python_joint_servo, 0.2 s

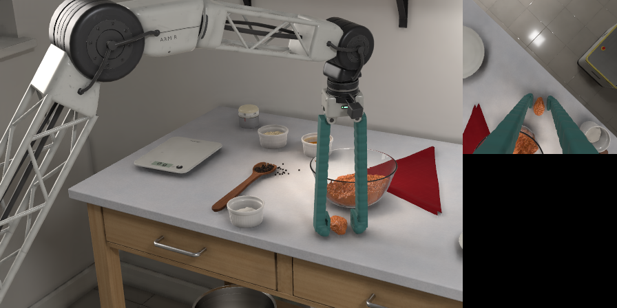R joints 28 31 76 3 73 -65, 881 -407 27, 4 3 -100, -60 80 0, 50. Torso joints 180. Camera -502 -1046 830, 77 51 -38, 53 -84 -5
arm.servo_j([0.482, 0.535, 1.319, 0.050, 1.266, -1.140])
arm.gripper.move(0.050)
torso.move(0.180)

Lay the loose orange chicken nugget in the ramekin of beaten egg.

arm.servo_j([0.482, 0.534, 1.323, 0.050, 1.260, -1.140])
